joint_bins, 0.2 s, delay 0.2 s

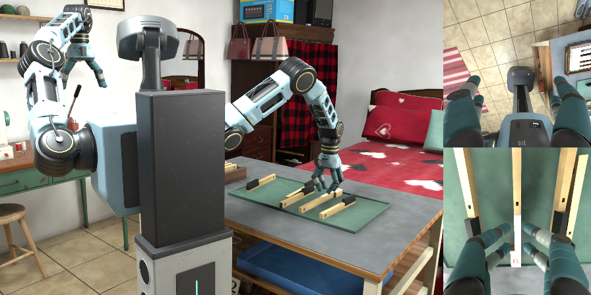R joints 27 139 -98 94 -30 46 93, 36 -672 53, 0 0 -100, 98 21 0, 19, tips 19 -18 131, 19 18 131, -19 18 131, -19 -18 131. L joints 139 2 -111 41 -44 115 -49, 475 60 429, 0 0 -100, 0 -100 0, 112, tips 19 66 131, 19 -66 131, -19 -66 131, -19 66 131. Torso joints 613. Base. Camera -874 406 520, 81 -54 -23, -56 -83 0

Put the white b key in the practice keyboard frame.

129 125 126 128 126 125 130 42 128 128 128 128 128 128 128 128 128 128 128 128 128 128 128 128 128 128 128 255 128 128 128 128 128 128 128 128 128 128 128 128 128 128 128 128
